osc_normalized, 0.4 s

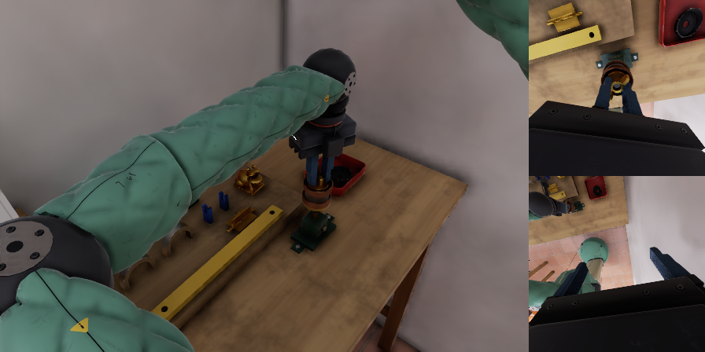R 503 -542 680, 0 0 -100, 0 -100 0, 110. L 660 -258 163, 0 0 -100, -45 -89 0, 20. Camera 352 269 668, 50 -59 -64, -77 -64 -2

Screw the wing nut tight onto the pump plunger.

[0.005, 0.001, -0.002, 0.000, 0.000, 0.000, -1.00, 0.000, 0.000, -0.003, 0.000, -0.002, -0.045, -0.24]
